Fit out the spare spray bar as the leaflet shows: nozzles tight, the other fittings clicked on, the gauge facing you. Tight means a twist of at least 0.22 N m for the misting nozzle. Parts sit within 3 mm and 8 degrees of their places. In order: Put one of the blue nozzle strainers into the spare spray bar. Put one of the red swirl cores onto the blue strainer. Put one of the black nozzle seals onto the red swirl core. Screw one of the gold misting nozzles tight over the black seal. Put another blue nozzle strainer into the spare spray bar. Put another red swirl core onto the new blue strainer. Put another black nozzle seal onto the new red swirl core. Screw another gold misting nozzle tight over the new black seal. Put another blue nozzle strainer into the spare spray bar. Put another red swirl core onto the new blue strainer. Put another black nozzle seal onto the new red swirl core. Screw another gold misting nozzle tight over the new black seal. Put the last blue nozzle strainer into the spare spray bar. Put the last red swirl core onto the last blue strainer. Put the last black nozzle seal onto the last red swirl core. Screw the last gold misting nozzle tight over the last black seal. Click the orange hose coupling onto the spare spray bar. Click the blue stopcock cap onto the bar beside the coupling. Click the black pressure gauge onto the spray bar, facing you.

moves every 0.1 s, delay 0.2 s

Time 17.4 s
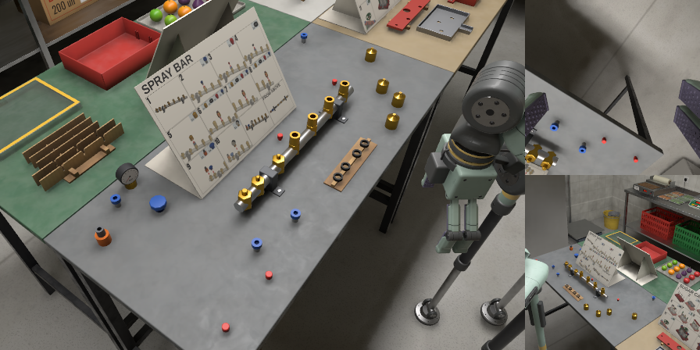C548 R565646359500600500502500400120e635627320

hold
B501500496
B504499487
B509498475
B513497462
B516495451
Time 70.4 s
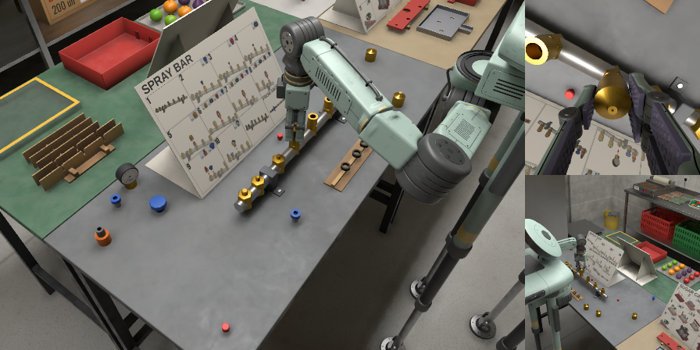C548 R514680449500600500468500405033e566639378

R501500499500555500500e502498499
R501500499500555500500e500501500
R501500499500556500500e502497500
R501500499500556500500e500501500
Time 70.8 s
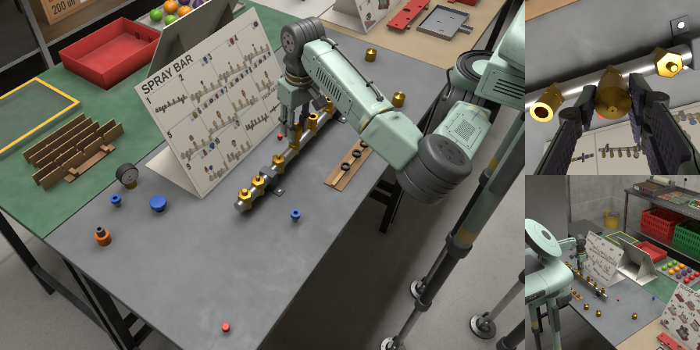C548 R514681449500600500409500459033e566639378

R501500499500554500500e501498500
R500501499500555500500e499502500
R500501499499555500500e499501500
R500501499500556501500e499503500
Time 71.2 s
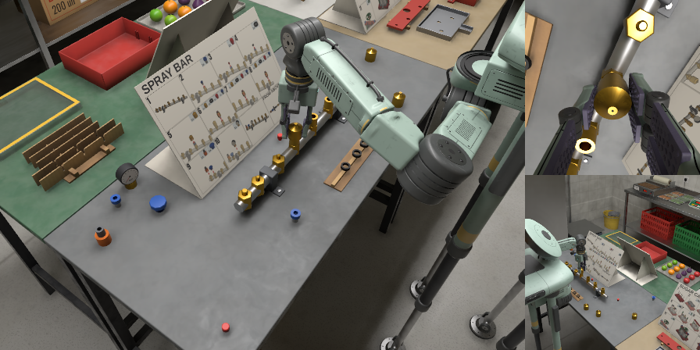C548 R514681449500600501408500538033e567639378

R500501499500556500500e501499500
R499501499500556500500e500500500
R499501499500556500500e501498500
R499500499500556501500e500500500
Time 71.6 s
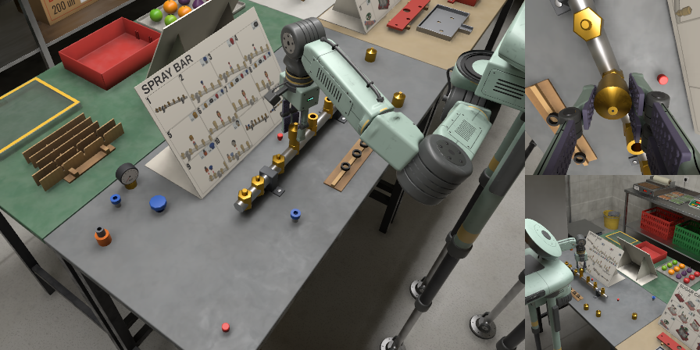C548 R514681449500600501465500594033e566639378

R499500499500556501500e496509500
R499500500500556501500e492517500
R498500500500552500515
R498500500500532500510e494511501
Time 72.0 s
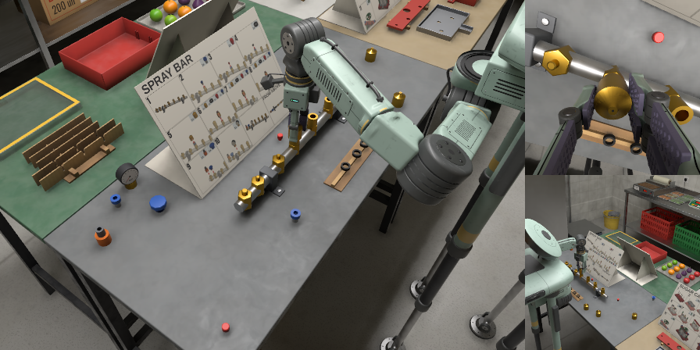C548 R514681449500600500546500589033e565642378

hold
R501500500500502501500
R501500500500496500500
R500500500500477500500
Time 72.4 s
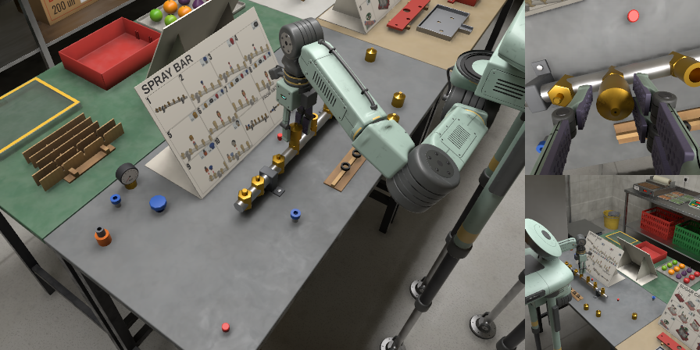C548 R513681449500600500576500565043e564645378

R500500500500457500500e507484500
R501500500500446500500e511478499
R501500499500443500500e511478500
R500500500500444500500e510479501
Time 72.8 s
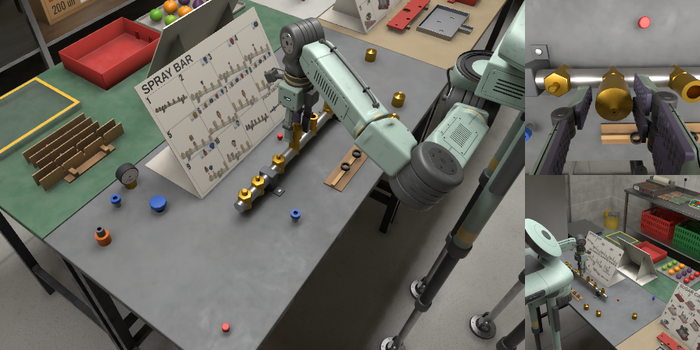C548 R513681449500600500542500591043e566640378

R500500500500444500500e510478503
R500500501501444500500
R500500501501445500500e503493501
R500499500500445500500
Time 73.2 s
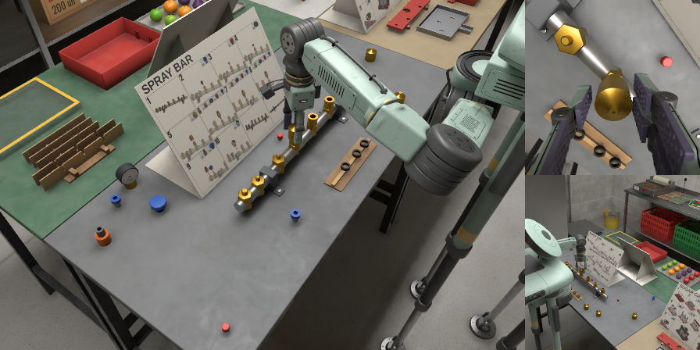C548 R514681449500600500461500592043e570631379

R500499500500444500500e500499500
R500500500500444500500e498506499
R500501500500443499500e499502500
R500500500500444499500e500500500
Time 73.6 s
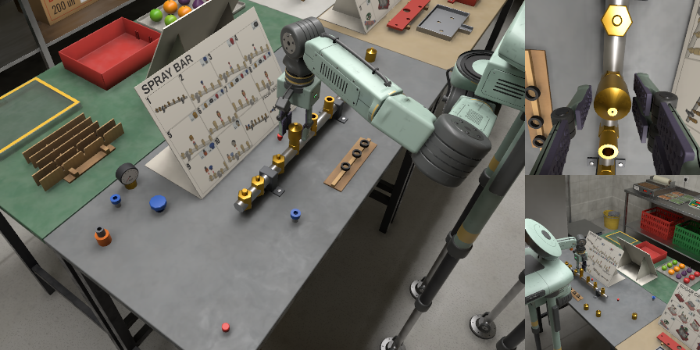C548 R514681449500600500406500534043e570631379

R500499500500444500500e501498500
R500500501500445500500e500499500
R500501501500445500500e500498501
R500501500500443500500e499502500
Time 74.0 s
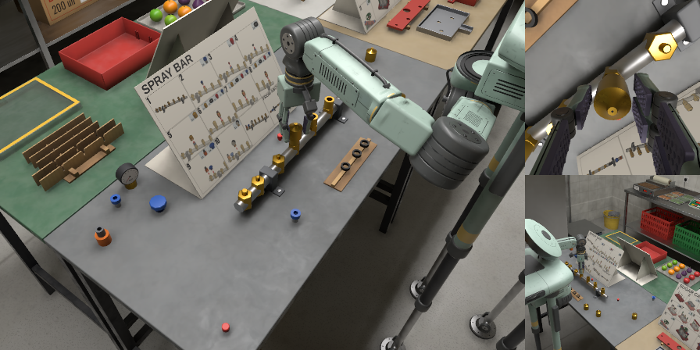C548 R514681449500600500411500454043e570630379

R500500500500444500500
R500499500500444500500e500500500
R500499500500445500500e499503499
R500500500501444500500e498505499
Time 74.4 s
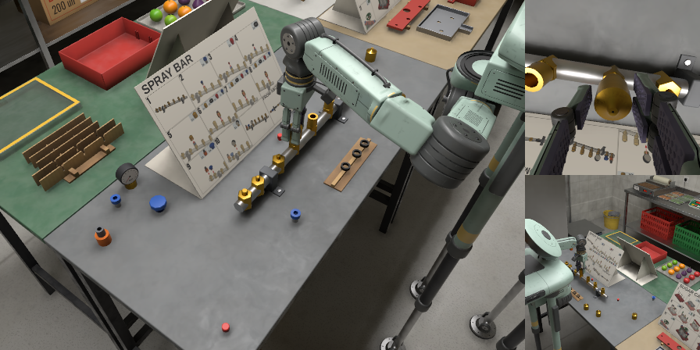C548 R514681449500600500474500403043e570629379

R500500500500444500500
R500500500500445499500e500498501
R500500500500444500500e498505499
R500500500500444500500e499503499
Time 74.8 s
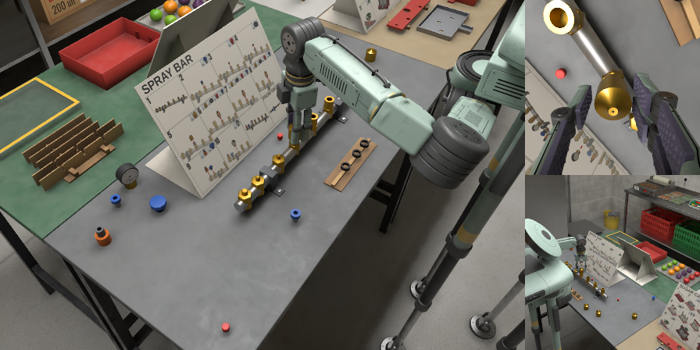C548 R514681449500600500554500416043e570629380

R500499500500444500500e500500500
R500499500500445500500e502497500
R500501500500447500500e502497500
R500501499500466500500
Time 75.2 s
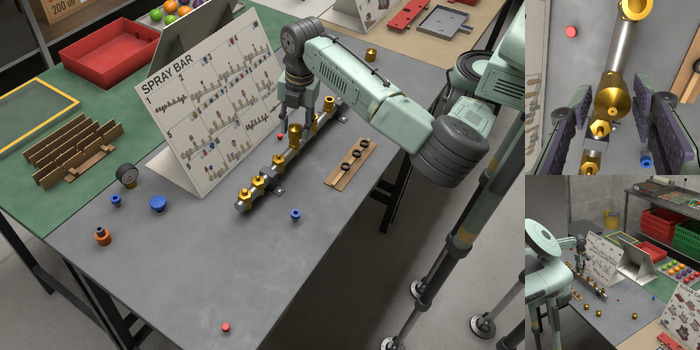C548 R514680449500600500598500482043e570630379

hold
hold
R500500500500500500487
hold
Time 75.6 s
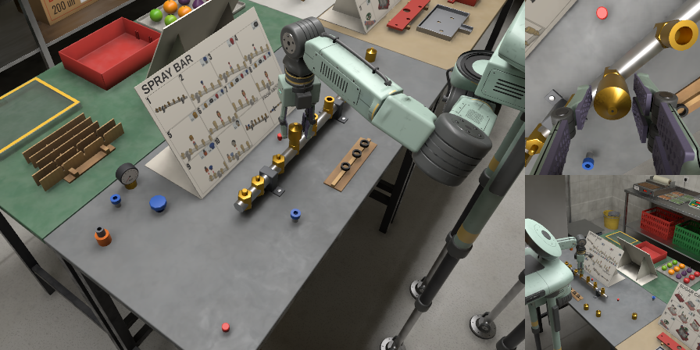C548 R514681449500600500598500522043e571629379

hold
hold
hold
hold
